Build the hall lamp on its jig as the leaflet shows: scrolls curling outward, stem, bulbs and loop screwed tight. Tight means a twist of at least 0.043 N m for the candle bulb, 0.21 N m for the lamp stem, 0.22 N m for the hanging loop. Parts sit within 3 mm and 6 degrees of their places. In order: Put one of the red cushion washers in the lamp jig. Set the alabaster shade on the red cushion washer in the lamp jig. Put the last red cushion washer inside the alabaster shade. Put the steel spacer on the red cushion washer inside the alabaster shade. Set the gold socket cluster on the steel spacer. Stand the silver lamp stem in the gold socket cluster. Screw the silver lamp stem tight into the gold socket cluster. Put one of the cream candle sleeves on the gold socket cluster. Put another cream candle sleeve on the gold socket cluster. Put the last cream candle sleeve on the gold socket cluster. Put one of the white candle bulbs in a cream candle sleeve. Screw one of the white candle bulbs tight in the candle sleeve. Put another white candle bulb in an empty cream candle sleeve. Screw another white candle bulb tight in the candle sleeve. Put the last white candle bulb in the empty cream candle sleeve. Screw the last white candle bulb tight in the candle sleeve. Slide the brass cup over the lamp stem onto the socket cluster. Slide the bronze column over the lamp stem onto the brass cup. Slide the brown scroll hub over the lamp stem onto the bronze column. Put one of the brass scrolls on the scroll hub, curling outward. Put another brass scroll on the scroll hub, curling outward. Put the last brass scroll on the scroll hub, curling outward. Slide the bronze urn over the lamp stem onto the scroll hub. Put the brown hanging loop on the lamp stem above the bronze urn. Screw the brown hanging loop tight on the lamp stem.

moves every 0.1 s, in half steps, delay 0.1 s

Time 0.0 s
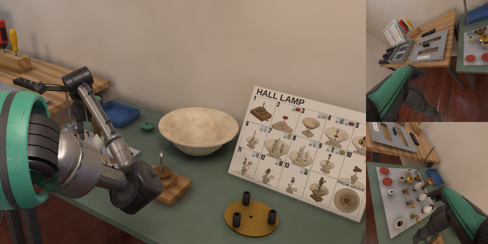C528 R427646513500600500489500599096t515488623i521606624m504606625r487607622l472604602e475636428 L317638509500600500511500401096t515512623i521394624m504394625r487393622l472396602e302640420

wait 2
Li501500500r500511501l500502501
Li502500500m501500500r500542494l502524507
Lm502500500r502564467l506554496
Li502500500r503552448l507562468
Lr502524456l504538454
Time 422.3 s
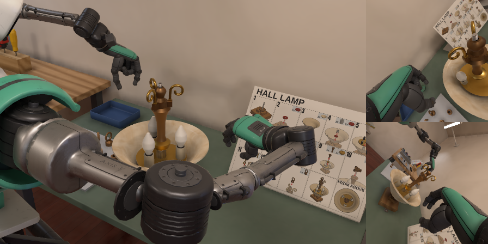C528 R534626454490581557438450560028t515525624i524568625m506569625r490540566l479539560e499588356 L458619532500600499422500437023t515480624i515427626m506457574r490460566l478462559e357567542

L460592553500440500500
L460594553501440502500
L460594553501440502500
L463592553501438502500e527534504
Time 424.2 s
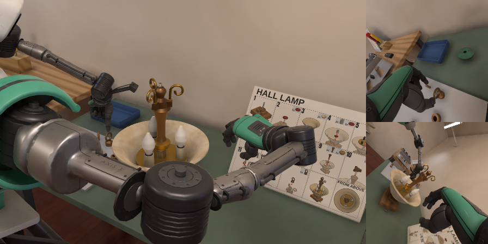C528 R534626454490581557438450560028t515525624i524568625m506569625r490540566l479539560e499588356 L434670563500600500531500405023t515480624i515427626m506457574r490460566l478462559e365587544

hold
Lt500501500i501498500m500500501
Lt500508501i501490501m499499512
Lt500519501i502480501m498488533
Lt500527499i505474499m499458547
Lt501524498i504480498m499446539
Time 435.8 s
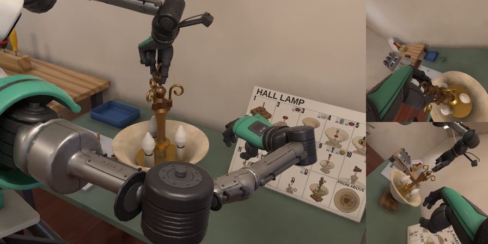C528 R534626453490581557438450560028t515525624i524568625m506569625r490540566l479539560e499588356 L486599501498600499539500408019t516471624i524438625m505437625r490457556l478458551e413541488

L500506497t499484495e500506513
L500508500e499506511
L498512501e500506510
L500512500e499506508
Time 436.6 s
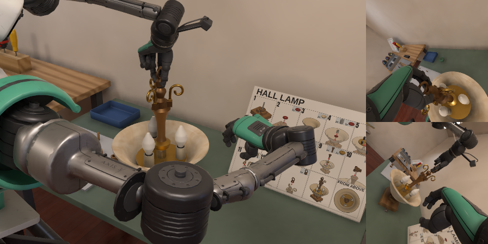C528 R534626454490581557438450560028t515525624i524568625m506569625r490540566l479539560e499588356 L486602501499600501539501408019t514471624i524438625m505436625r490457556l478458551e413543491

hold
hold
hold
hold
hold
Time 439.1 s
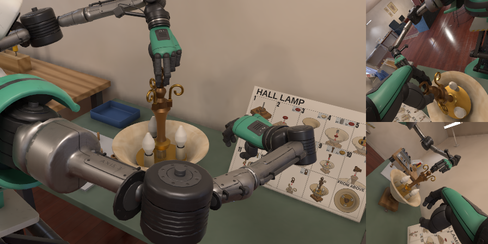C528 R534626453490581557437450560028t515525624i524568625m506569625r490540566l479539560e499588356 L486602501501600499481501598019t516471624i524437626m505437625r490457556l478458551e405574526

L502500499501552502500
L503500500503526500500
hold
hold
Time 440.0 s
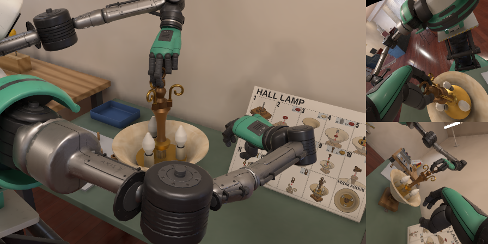C528 R534626453490581557438450560028t515525624i524568625m506569625r490540566l479539560e499588356 L486602501500600499525501597019t516471624i525438625m507436625r490457556l478458551e417571511

hold
hold
hold
hold
hold
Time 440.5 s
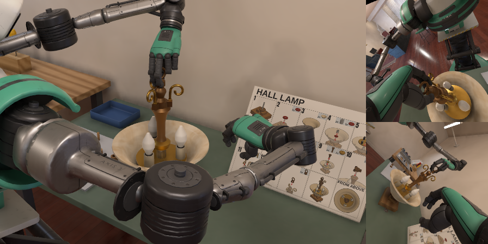C528 R534626453490581557438450560028t515525624i524568625m506569625r490540566l479539560e499588356 L486602501500600499525501597019t516471624i525438625m507436625r490457556l478458551e417571511

hold
hold
hold
hold
hold
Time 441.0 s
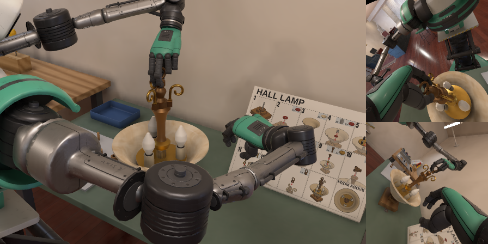C528 R534626453490581557438450560028t515525624i524568625m506569625r490540566l479539560e499588356 L486602501500600499525501597019t516471624i525438625m507436625r490457556l478458551e417571511

hold
hold
Lt498489497i498506498m500506498
L503498500t499497499i499502499m500502499
L503496500t500501500i500499500m500499500
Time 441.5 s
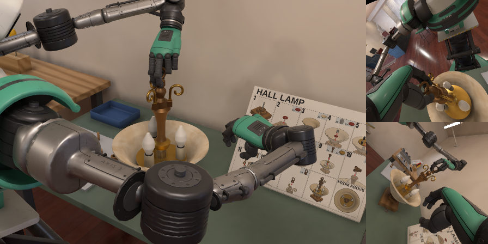C528 R534626453490581557438450560028t515525624i524568625m506569625r490540566l479539560e499588356 L486602501500600499525501597019t516471624i525437625m507436625r490457556l478458551e417571511

L502494499t500501500i500499500m500499500
L502482499t500502500i500499500m500498500
L500468500500498500500t500502500i500498500m500498500
L500456497497490503500t500506500i500493500m500494500r500501502l500501501
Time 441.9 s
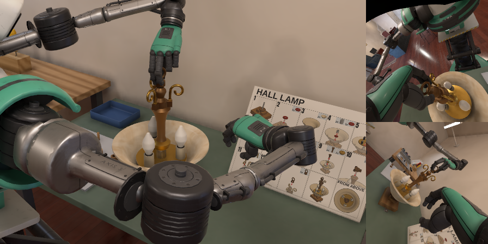C528 R534626454490581557438450560028t515525624i524568625m506569625r490540566l479539560e499588356 L486599501500600499524501597024t516473624i525435626m507434625r490457556l478458551e417570510

L502454496493480503500t499511500i500487500m500489500r500502504l500501504
L503464497487472506500t499509500i499489500r500501503l500501503
L504478502485466507500i499494500r500501506l501501505e479496528
L506484501485462507500
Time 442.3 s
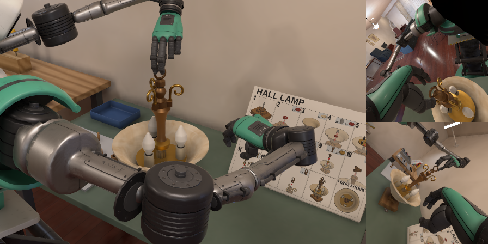C528 R534626453490581557438450560028t515525624i524568625m506569625r490540566l479539560e499588356 L487591500498600491508509599045t515483624i524423626m507424625r490459559l478460554e418567508

L504484502485464507500r500501505l500500503
L503486500488472504500r500500502l500500502
L502492499491478502500r500500502l500500502
Ll501501502
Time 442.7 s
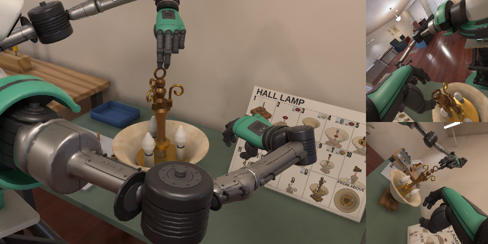C528 R534626454490581557438450560028t515525624i524568625m506569625r490540566l479539560e499588356 L487588500496598482485517597046t515484624i524422626m507423625r490460565l478460558e412568516

L500498500497496500500
hold
hold
hold
Lt516492501i500490500m500495501r500500501
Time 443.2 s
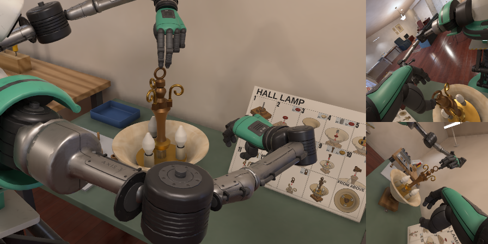C528 R534626453490581557438450560028t515525624i524568625m506569625r490540566l479539560e499588356 L488588500497598480481519596046t515484624i524422626m507423625r490460566l479461560e410568518

Lt540473494i502469495m500483502r500502515l500501504
Lt552451478i503446481m499450495r497477547l496493529
Lt537436461i502449474m498434479r492426548l488458544
Lt502435454i500470481m498447476r493396513l477425526
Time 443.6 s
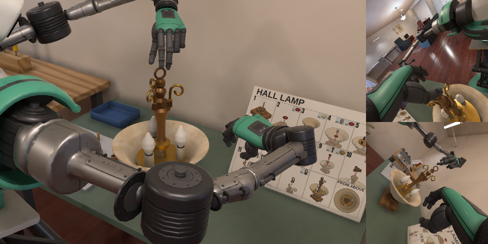C528 R534626454490581557438450560028t515525624i524568625m506569625r490540566l479539560e499588356 L488588500497598480481519596049t554461620i526391621m507402628r490461585l481461568e410568518

Li500489491l483428500
Lt489482487i500495495m499496496r500470486l495455482
Lt497500501i497507507m499509508r500497498l501489492
Lt498515510i491536523m499547521r501523515l502502502
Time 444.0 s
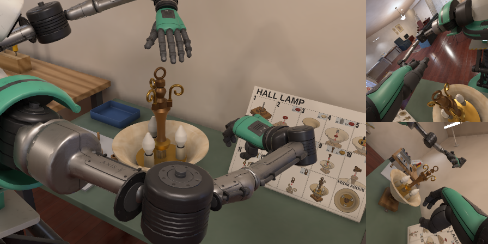C528 R534626453490581557438450560028t515525624i524568625m506569625r490540566l479539560e499588356 L488588500497598480481519596028t559398575i526360601m505350605r483360602l459384592e410568518

Lt488528513i491570527m500590502r504572510l507539515
Lt476540507i495578515m502590468r507594475l515572496
Lt468542496i499558501m503557452r506570453l515570468
Li500528496r503528456l505540457
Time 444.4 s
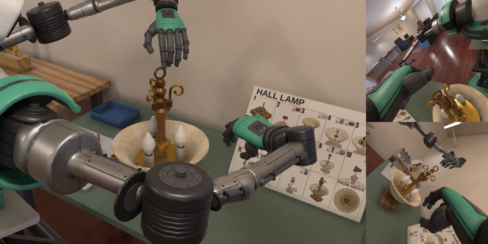C528 R534626453490581557438450560028t515525624i524568625m506569625r490540566l479539560e499588356 L488588500497598480481519596000t547423588i517423629m504438611r487432614l472421603e410568518

Lt486517495r501504481l504510472
Lt495505498i500503499m500501494r500501493l504500493
L500502497t497504498r500500495l502500497
L504510492i500503499
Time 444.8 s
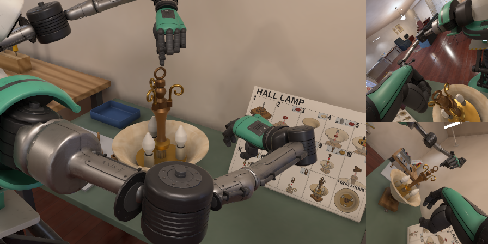C528 R534626454490581557438450560028t515525624i524568625m506569625r490540566l479539560e499588356 L488588500497598480481519596000t523453582i517451625m506456577r490460569l476462562e410568518

L506520488t498502499
L502528490
L499530496
L493520501500496500500
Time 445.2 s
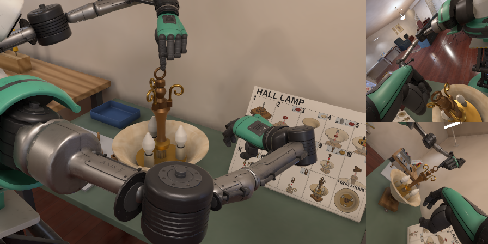C528 R534626453490581557438450560028t515525624i524568625m506569625r490540566l479539560e499588356 L488592498497598480481519596000t521456580i517453624m506457574r490460566l478461560e410570519

L488508502500490500500
L485500504500486500500
L482498507500482500500
L480498511500480500500
